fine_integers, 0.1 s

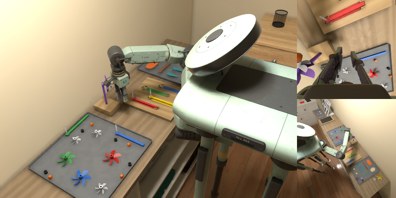R 626 -65 148, -1 -2 -100, -94 35 0, 24. Base. Camera -98 742 1041, 44 -62 -65, -84 -54 -5
62572,-6491,14845,17828,-25631,230,2426,0,0,0

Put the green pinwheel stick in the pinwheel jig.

64538,-1513,14147,21129,-23009,292,2426,-15,-8,1
